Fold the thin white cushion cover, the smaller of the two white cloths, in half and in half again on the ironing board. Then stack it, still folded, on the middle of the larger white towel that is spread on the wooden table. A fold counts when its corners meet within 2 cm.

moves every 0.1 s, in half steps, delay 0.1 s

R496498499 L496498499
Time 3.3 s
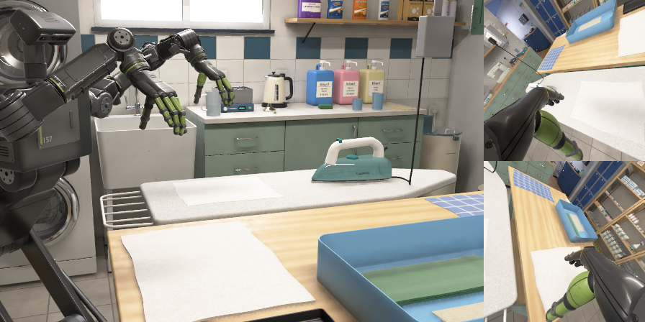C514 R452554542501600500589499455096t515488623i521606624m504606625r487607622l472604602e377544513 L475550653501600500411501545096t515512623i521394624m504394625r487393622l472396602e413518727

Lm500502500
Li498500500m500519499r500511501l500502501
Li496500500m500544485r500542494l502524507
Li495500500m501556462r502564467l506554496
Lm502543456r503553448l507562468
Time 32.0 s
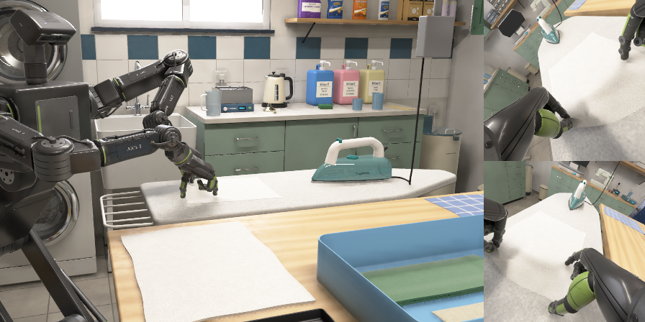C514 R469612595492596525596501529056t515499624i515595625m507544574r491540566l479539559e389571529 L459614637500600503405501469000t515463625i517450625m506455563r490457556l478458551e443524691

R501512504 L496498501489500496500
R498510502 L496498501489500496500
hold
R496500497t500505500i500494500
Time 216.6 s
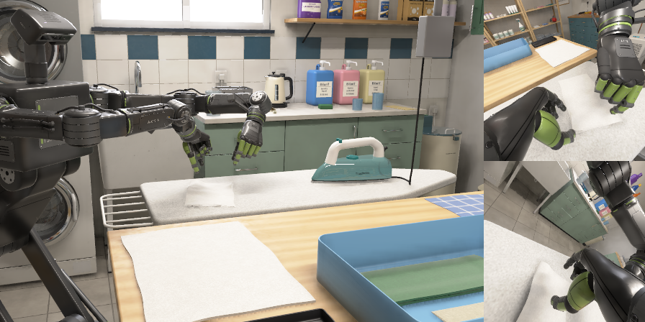C514 R466601629528596501510496599040t515509624i515584625m507544574r490540566l478539559e400556550 L496595636458591497493500600025t515481624i515425625m506456575r490460566l478461560e449558693

R484526521494486497500 L503496507499514504500
R489524514 L501498506
R493516505 L499498504502502500500
R496508501
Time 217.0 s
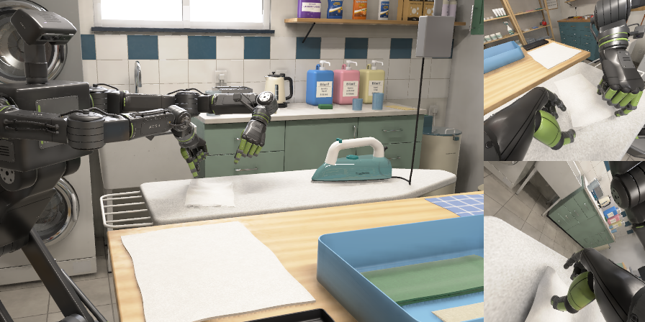C514 R464606633529596500502500600040t515509624i515584625m507544574r490540566l478539559e401559554 L497595638456590500501501600025t515481624i515425625m506456575r490460566l478461560e451557684

hold
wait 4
R498496498
hold
hold
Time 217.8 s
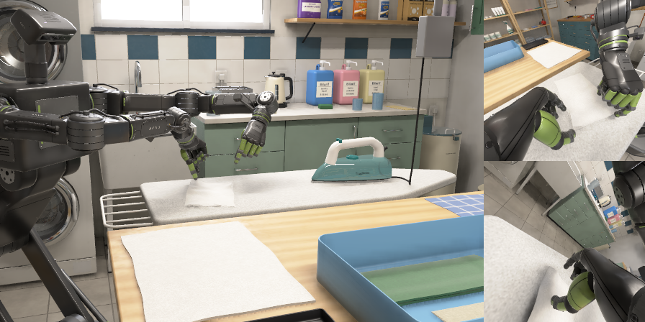C514 R464607634529596500502500600040t515509624i515584625m507544574r490540566l478539559e401559554 L497595638456590501502500600025t515481624i515425625m506456575r490460566l478461560e451557684

R496500499
R492510498498500500500e500500502
R488522500e502502502
R490524500
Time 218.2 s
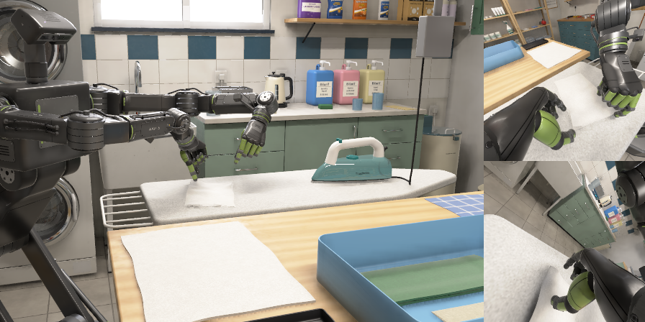C514 R463609633529596499502501600040t515509624i515584625m507544574r490540566l478539559e401559554 L497595638456590501502500600025t515481624i515425625m506456575r490460566l478461560e451557684

R494524499
R496516499
R498510498
R498504500
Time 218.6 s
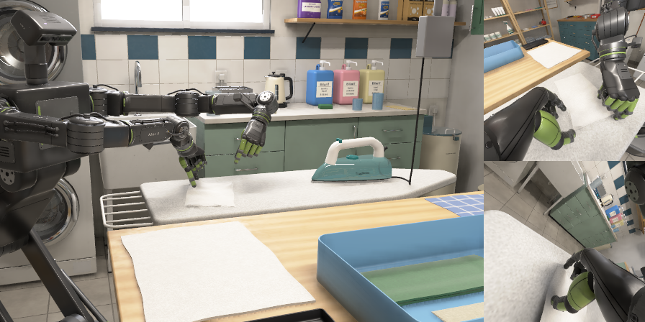C514 R462614634529596499502501600040t515509624i515584625m507544574r490540566l478539559e401561553 L497595638456590501502500600025t515481624i515425625m506456575r490460566l478461560e451557684

R496502499
R496500499
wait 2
R496500499
R496502499
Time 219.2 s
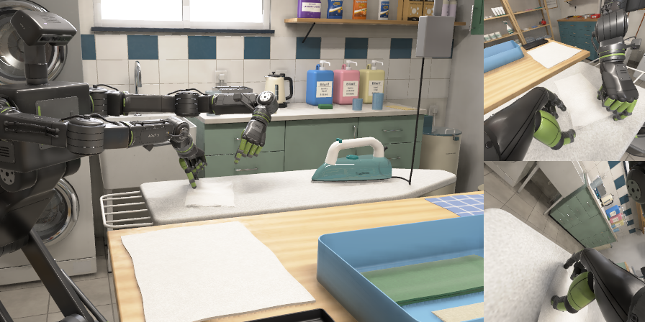C514 R462615634529596499502500600040t515509624i515584625m507544574r490540566l478539559e401562553 L497595638456590501502500600025t515481624i515425625m506456575r490460566l478461560e451558684

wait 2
R497500495t500506500i500495500
R497500493
R498500491
R498500491502500500500t500504500i500495500
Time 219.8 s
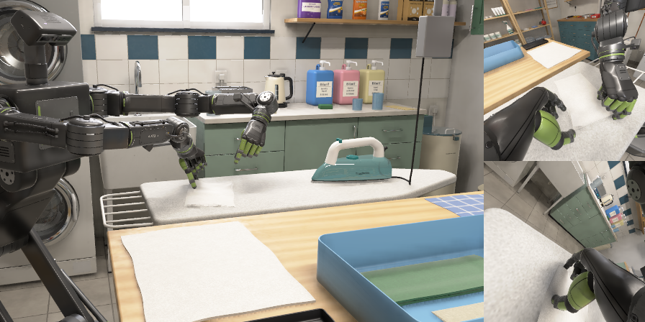C514 R462615633529596499502500600036t515512624i515582625m507544574r490540566l478539559e401562553 L497595638456590501502500600025t515481624i515425625m506456575r490460566l478461560e451558684

R498502491t500504500i500495500
R498502491i500495500
R498502491t500503500i500495500
R498502491t501503500i500495500
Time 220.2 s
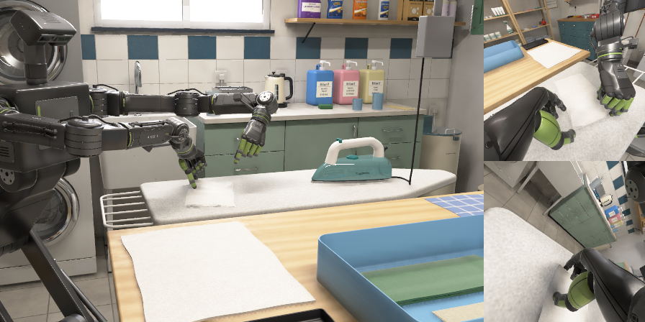C514 R462615632529596500502500600029t514517624i515576625m507544574r490540566l478539559e400563551 L497595638456590501502500600025t515481624i515425625m506456575r490460566l478461560e451558683

R498502491t501503500i500496500
R498500489t501503500i500495500
R498500489i500495500
R498502491t500502501i500495500
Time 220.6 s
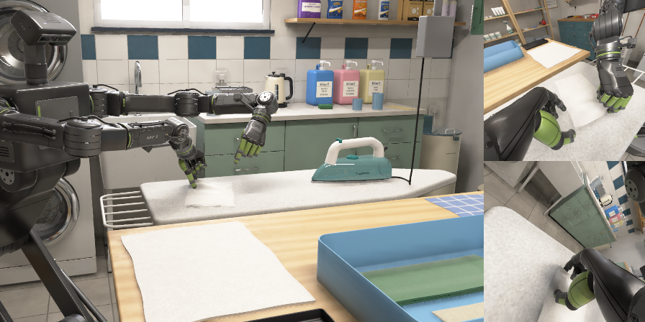C514 R462615630529596500502500600022t515521624i515572625m507544574r490540566l478539559e400563550 L497595638456590501502500600025t515481624i515425625m506456575r490460566l478461560e451558683

R496502491t500502501i500494500
R496502489t500503501i500494500
R498502489t501503500i501494500
R498502489t501504500i501493499
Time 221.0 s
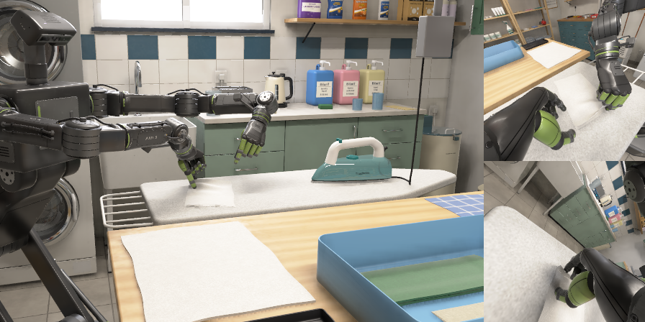C514 R462615629529596500502499600016t514526624i514568626m507544574r490540566l478539559e400563549 L497595638456590501502500600025t515481624i515425625m506456575r490460566l478461560e451558683

R498502489t501504500i501492499
R498500489498500500500
R498500489t500503500
R498498489t500503500i500495500
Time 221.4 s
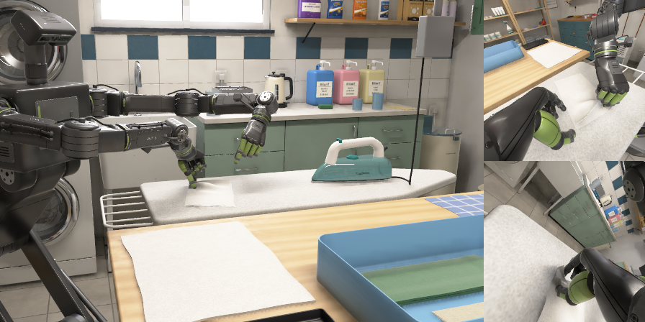C514 R462615627529596500502500600008t515530624i515562625m507544574r490540566l478539559e399563548 L497595638456590501502500600025t515481624i515425625m506456575r490460566l478461560e451558683

R498498489t500503500i501495500
R496498491t500504500i501495500
Rt500504500i501494500
R496498497t500504500i501494500
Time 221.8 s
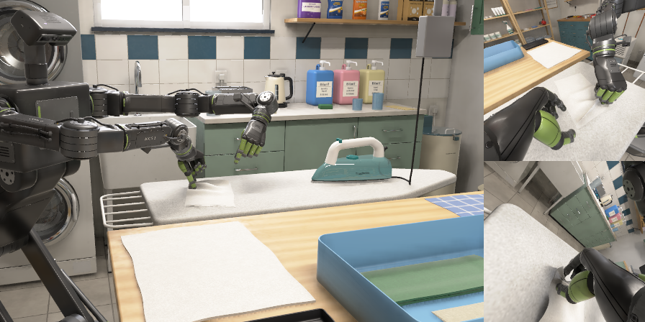C514 R462614626529596500502500600003t515534624i516559626m507544574r490540566l478539559e399563547 L497595638456590501502500600025t515481624i515425625m506456575r490460566l478461560e451558684

Rt500504500i501493499
Rt500504500i501492498
R498498500t500504500i501492498
Rt500505500
